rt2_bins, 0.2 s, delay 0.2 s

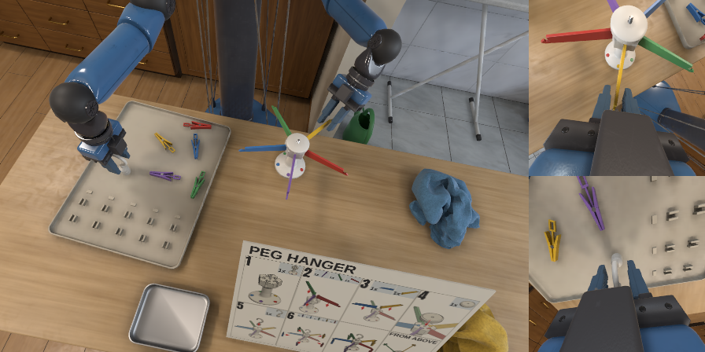R 425 -420 882, 0 1 -100, 86 -51 -1, 38. L 435 135 927, 26 -47 -84, -88 -48 0, 24. Camera 852 -205 1556, -41 19 -89, 24 97 9

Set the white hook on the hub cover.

0 128 128 127 128 128 128 152 128 128 128 128 128 128 255
